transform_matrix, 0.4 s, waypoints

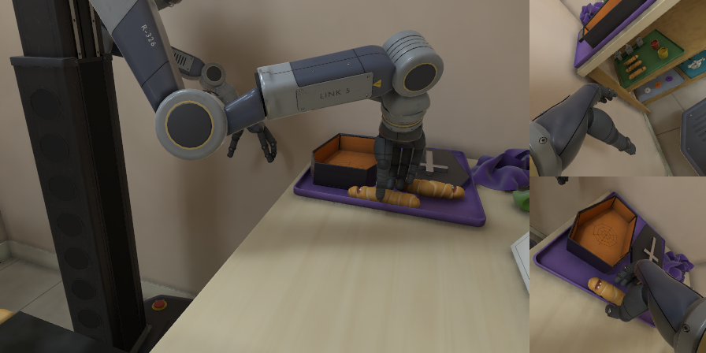R 524 -69 839, -3 -12 -99, 21 97 -12, 49, tips 15 15 125, 21 78 126, 4 79 125, -13 79 122, -28 81 109. L 209 260 762, 0 0 -100, -100 9 0, 96, tips 15 12 123, 21 -106 124, 4 -106 125, -13 -107 122, -28 -104 102. Base. Camera 423 -705 1102, -16 91 -38, 98 18 2
right matrix: -0.977 0.212 -0.031 0.524 0.214 0.970 -0.117 -0.069 0.005 -0.121 -0.993 0.839; gripper: 0.049; thumb: 0.015 0.015 0.125; index: 0.021 0.078 0.126; middle: 0.004 0.079 0.125; ring: -0.013 0.079 0.122; little: -0.028 0.081 0.109
left matrix: -0.085 -0.996 -0.003 0.209 -0.996 0.085 0.001 0.260 0.000 0.004 -1.000 0.762; gripper: 0.096; thumb: 0.015 0.012 0.123; index: 0.021 -0.106 0.124; middle: 0.004 -0.106 0.125; ring: -0.013 -0.107 0.122; little: -0.028 -0.104 0.102
base: 0.000 0.000 0.000

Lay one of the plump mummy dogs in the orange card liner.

right matrix: -0.977 0.212 -0.024 0.524 0.214 0.969 -0.122 -0.069 -0.003 -0.125 -0.992 0.829; gripper: 0.048; little: -0.028 0.080 0.109
